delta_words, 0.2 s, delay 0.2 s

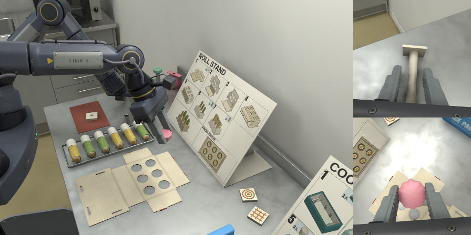R -35 517 650, 38 91 -15, -37 0 -93, 36. L -233 715 1186, 5 67 74, 100 -1 -6, 30. Base. Camera 1610, 0 58 82, 100 1 0

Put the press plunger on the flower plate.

R right 0 close 4 L right 1 up 1 close 30 B500500500
